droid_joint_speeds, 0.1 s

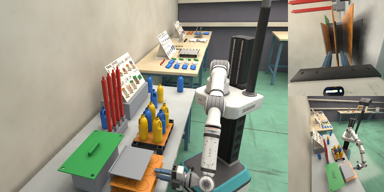R joints -39 94 42 -90 89 46, 732 257 96, 64 -77 0, 0 0 -100, 26. Torso joints 549. Base. Camera 1151 886 868, -45 -78 -43, -85 52 -5

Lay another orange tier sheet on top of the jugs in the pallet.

[0.05, -0.02, 0.03, -0.03, -0.03, 0.01, 0.76, 0.000, 0.000, 0.000, 0.00]
